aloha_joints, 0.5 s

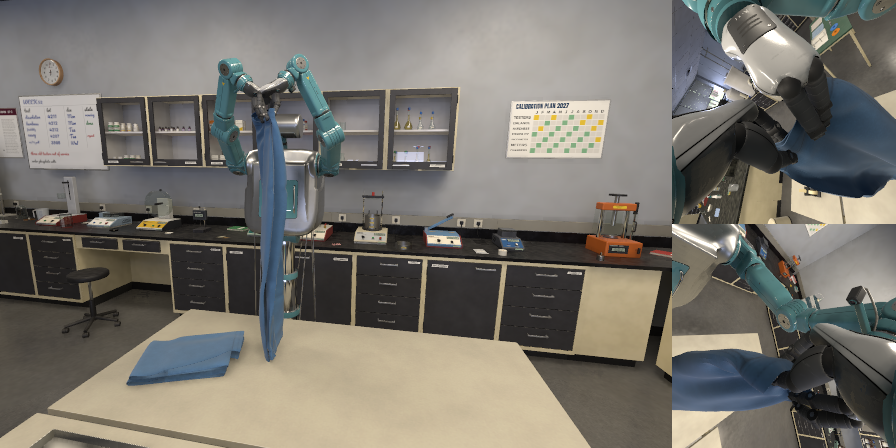R joints 113 -11 -28 38 89 -107 -62, 420 69 952, 28 23 -93, -51 86 6, 1, tips 15 36 125, 22 52 126, 5 53 127. L joints 109 13 -37 65 76 -108 -10, 473 100 954, 19 5 -98, -52 86 -5, 2, tips 14 -33 124, 23 -49 125, 8 -51 127. Torso joints 684. Base. Camera 1595 531 778, -97 -16 -18, -16 99 1
[1.906, 0.235, -0.649, 1.139, 1.327, -1.891, -0.174, 0.02, 0.014, -0.033, 0.124, 0.023, -0.049, 0.125, 0.008, -0.051, 0.127, 1.978, -0.186, -0.488, 0.662, 1.554, -1.868, -1.083, 0.01, 0.015, 0.036, 0.125, 0.022, 0.052, 0.126, 0.005, 0.053, 0.127, 0.684, 0.000, 0.000, 0.000]

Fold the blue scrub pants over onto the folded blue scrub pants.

[1.926, 0.316, -0.721, 1.196, 1.405, -1.864, -0.158, 0.00, 0.018, -0.063, 0.112, 0.018, -0.029, 0.116, 0.005, -0.039, 0.120, 2.006, -0.187, -0.581, 0.649, 1.640, -1.811, -1.099, 0.00, 0.019, 0.069, 0.111, 0.019, 0.031, 0.116, 0.005, 0.040, 0.120, 0.686, 0.000, 0.000, 0.000]
